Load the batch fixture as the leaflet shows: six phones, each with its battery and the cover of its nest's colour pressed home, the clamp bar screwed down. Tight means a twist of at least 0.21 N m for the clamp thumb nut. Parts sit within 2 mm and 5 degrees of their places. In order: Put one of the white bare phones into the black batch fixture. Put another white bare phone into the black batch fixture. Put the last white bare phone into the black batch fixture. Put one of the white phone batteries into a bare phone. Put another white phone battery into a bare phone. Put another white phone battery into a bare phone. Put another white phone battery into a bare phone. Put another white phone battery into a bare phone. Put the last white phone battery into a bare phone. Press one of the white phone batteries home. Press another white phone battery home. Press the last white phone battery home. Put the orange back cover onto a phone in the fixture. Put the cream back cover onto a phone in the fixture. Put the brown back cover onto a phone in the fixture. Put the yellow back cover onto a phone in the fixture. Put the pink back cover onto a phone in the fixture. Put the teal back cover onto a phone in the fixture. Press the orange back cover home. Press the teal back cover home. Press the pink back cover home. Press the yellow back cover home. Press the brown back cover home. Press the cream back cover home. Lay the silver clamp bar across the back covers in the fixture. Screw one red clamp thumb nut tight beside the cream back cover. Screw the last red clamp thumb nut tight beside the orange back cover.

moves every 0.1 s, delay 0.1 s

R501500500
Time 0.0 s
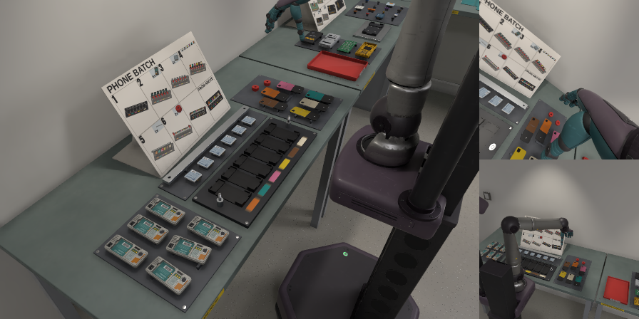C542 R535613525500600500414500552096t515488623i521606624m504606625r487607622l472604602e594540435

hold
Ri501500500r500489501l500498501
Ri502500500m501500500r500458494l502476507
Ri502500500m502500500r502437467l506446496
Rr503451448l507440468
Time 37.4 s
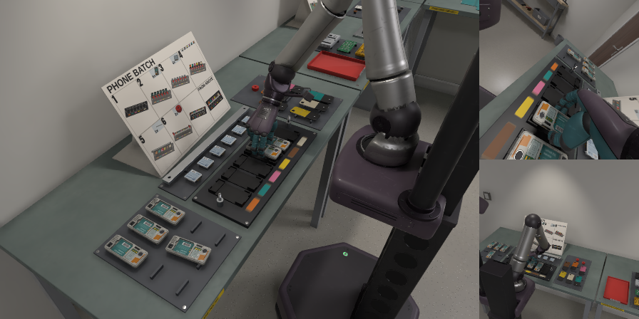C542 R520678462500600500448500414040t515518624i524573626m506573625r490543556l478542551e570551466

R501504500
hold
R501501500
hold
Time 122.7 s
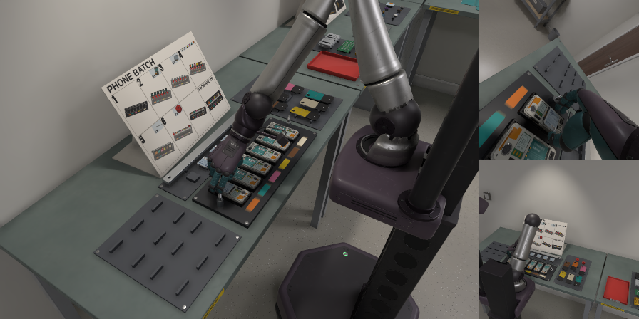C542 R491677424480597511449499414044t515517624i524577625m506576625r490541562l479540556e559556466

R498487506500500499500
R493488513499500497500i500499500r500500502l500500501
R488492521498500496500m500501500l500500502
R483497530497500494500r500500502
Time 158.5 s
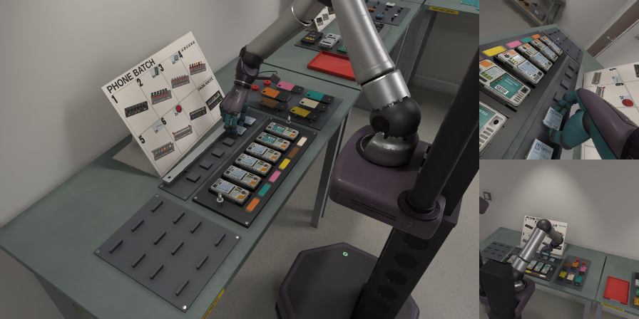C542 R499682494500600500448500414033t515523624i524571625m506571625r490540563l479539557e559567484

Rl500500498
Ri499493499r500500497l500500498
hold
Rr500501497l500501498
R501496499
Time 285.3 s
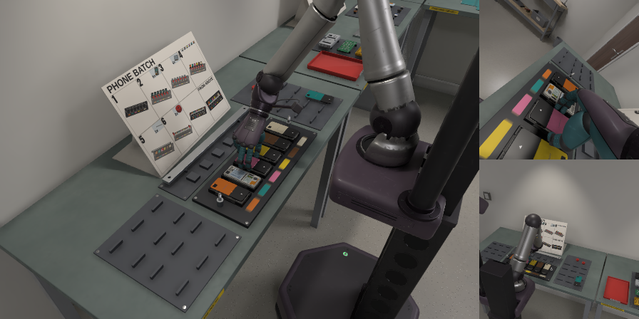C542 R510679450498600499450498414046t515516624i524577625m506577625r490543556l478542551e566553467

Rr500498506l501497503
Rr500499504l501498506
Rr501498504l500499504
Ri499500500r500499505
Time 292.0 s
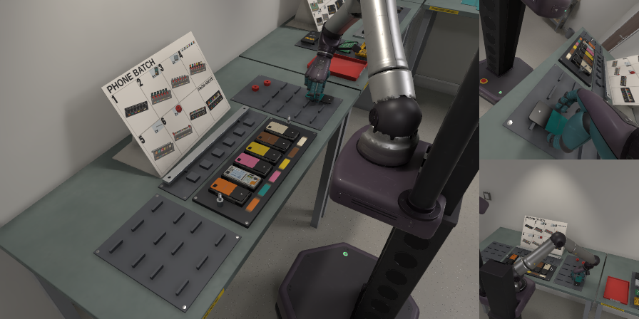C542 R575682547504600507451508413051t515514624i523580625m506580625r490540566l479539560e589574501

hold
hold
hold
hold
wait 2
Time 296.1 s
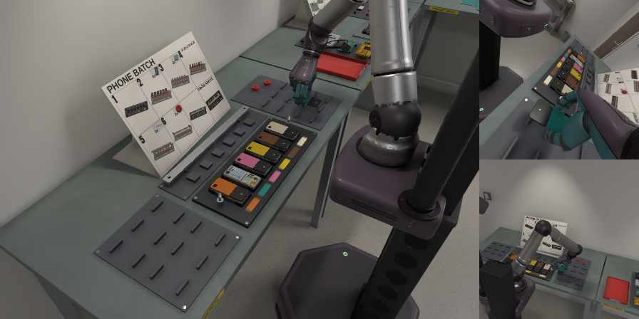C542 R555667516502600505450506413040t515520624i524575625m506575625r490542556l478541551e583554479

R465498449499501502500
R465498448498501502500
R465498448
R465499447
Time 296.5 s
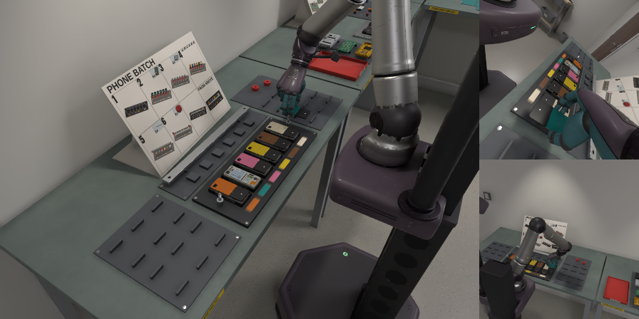C542 R543667499501600504450504414040t515520624i524575625m506575625r490542556l478541551e582550471

R466500447499500501500
R466500447
R467500448499501502500
R468499448498501502500
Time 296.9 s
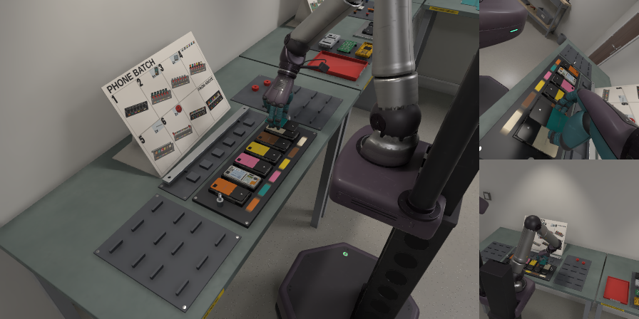C542 R531667482501600503449503414040t515520624i524575625m506575625r490542556l478541551e580548465

R469499448
R469498448
R469498448499501501500e489497486
R469498449
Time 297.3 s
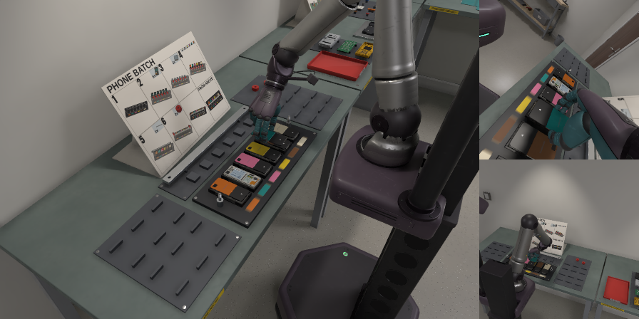C542 R520667465500600501448501414040t515520624i524575625m506575625r490542556l478541551e577547460

R469499451498501501500
R470500453
R473501457
R478503463499500502500
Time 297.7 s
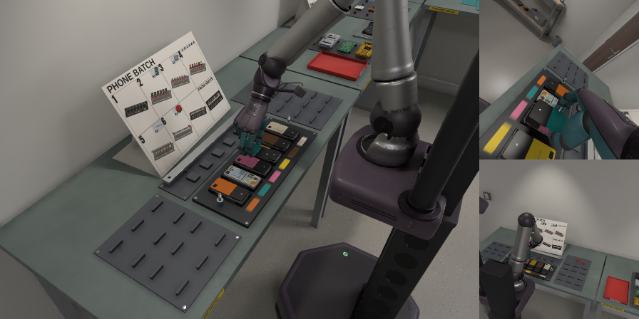C542 R510667449499600500448500415040t515520624i524575625m506575625r490542556l478541551e573547457

R482505471
R488510481
R493514489
R497519495
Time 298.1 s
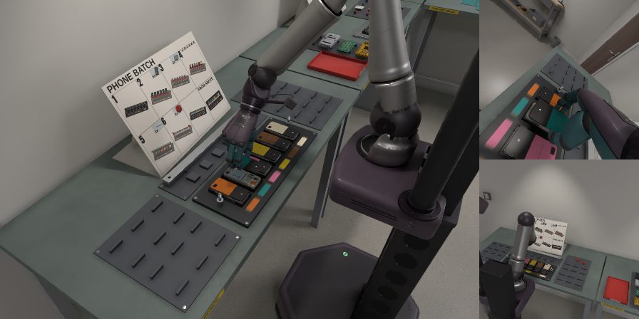C542 R503669438498600499448499415040t515520624i524575625m506575625r490542556l478541551e568548457

R499520498
R500519499
R502516498
R502510498
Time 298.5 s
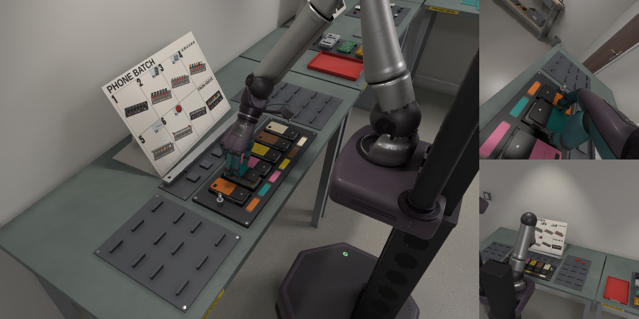C542 R501675437498600499448498415040t515520624i524575625m506575625r490542556l478541551e563551461

R502505499
hold
hold
hold
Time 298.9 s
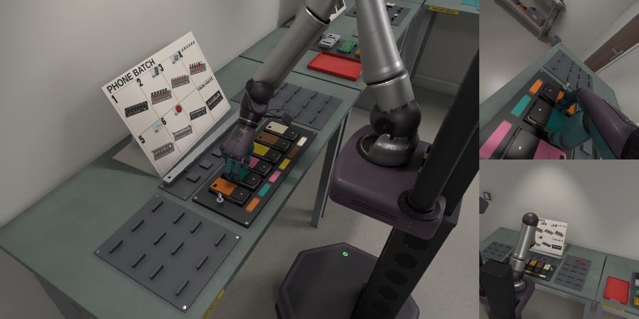C542 R502678436498600499448498415040t515520624i524575625m506575625r490542556l478541551e562553463

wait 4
R502499501
hold
hold
R501500501
hold
hold
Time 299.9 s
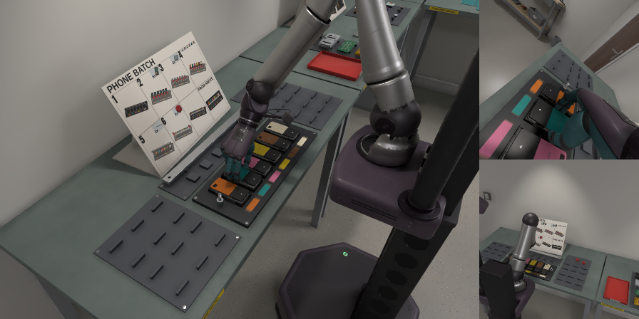C542 R502678436498600499448498415040t515520624i524575625m506575625r490542556l478541551e562553463

hold
R501499500500501499500
R500499500
R500499500500501499500
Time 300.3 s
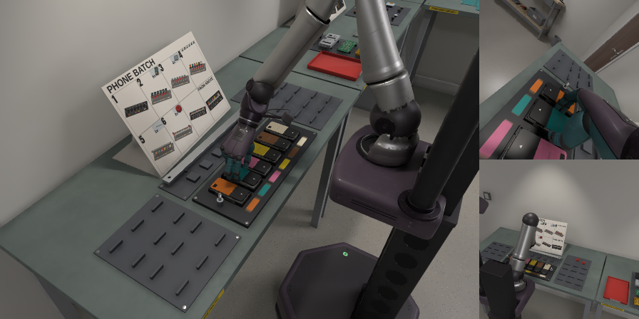C542 R502678436498600499447499415040t515520624i524575625m506575625r490542556l478541551e562553463

hold
hold
hold
R501500500
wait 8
R501500500500500499500
hold
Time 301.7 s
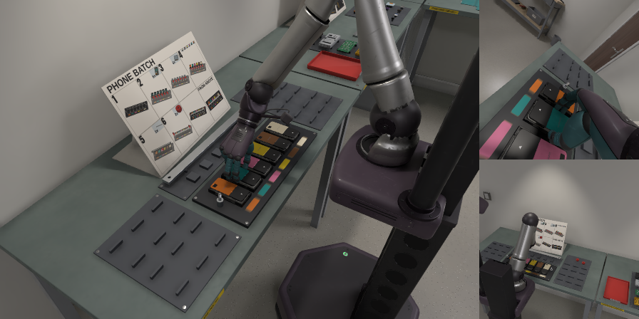C542 R501678436499600499447499415040t515520624i524575625m506575625r490542556l478541551e561553463

hold
R501500500
R501501500
hold
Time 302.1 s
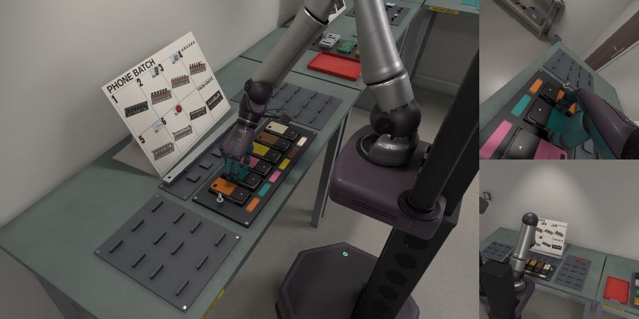C542 R502679436500600499447499415040t515520624i524575625m506575625r490542556l478541551e561553463

R501501500
R501501500
hold
Rt502513498i498493499r500501500
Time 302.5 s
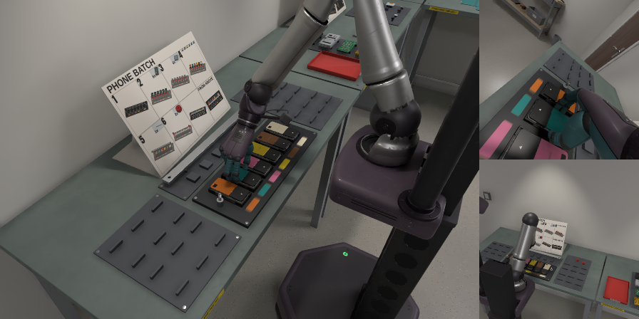C542 R501679436500600499447499415040t515520624i524575625m506575625r490542556l478541551e560553463

hold
hold
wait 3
Rt500506499i500496499m500497499
Rt499500500i500499500m500499500
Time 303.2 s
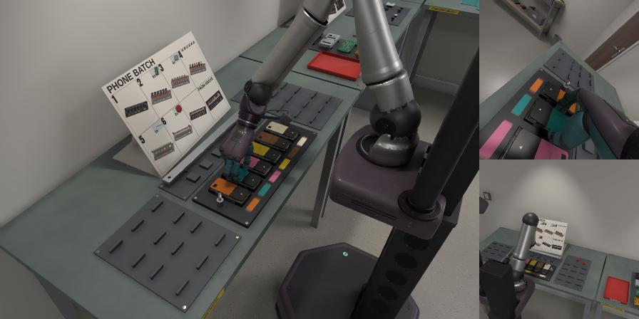C542 R501679436500600499447499415040t516520624i523575625m506575625r490543556l478541551e560554463

R500499500t500498500i500502500m500502500
Rt500498500i500503500m500503500
hold
Ri500501500m500501500
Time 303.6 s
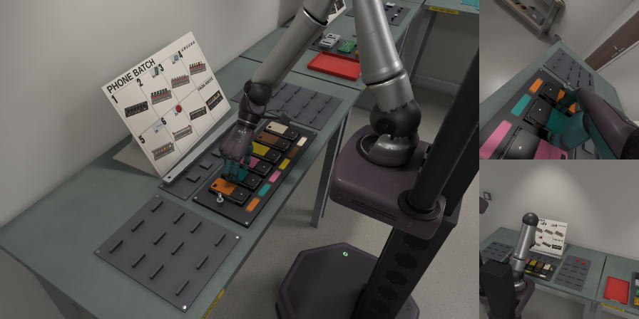C542 R501679436500600499447499415045t515517624i523578625m506578625r490543556l478541551e560554463

hold
Ri500499500
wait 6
R501496500
R501492500
R501487501t500499500m500499500r500499502l500499501
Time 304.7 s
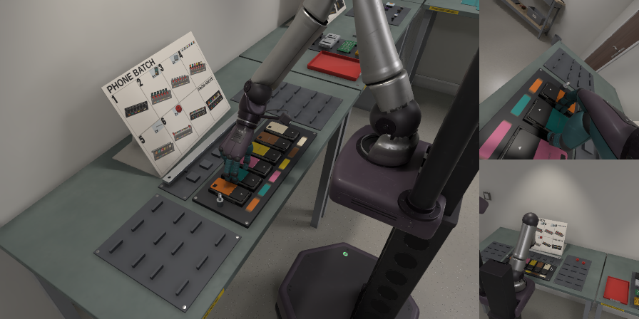C542 R501679436500600499447499415046t515517624i523577625m506578625r490543556l478541551e560554463

R502483501l500499503
R500481498i501500500m500500501r500498506l501498506
R498481493r500499504
R494484486l500500502
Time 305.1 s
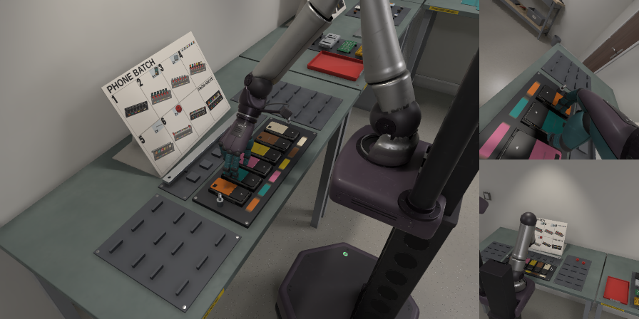C542 R501674436500600499447499415046t515516624i524577625m506578626r490541561l478539555e564551460

R492487480501499500500m500500499r500500502l500500502
R490489475i500501500
R490489474501498501500r500500502l501499503
R492491478r500500502l500500502
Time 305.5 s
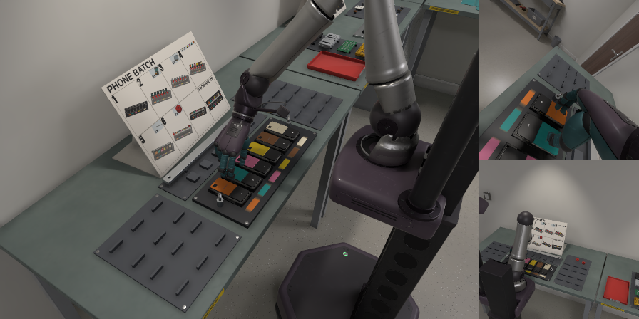C542 R498669430500600500448500415047t515516624i524578625m506578625r490541563l478539558e565549456

R494493484r500500502l500500501
R497496491
hold
hold
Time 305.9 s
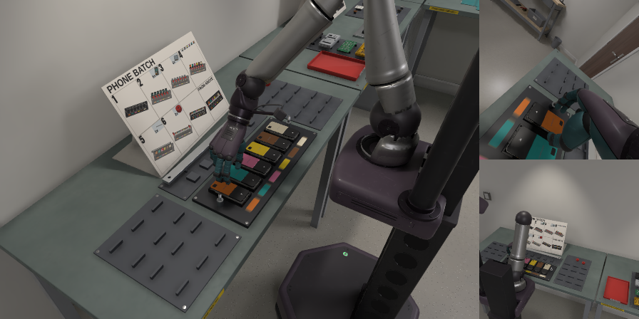C542 R496667424499600501448500414047t515516624i524578625m506578625r490541565l478539559e564549453

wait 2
Rt516506501i501511500m500505502r500500502
Rt542528493i502533495m500524503r500498515l501498505
Rt551550477i502553481m499547496r497523547l497507528
Rt534564460i501546477m498560481r493574547l488543544
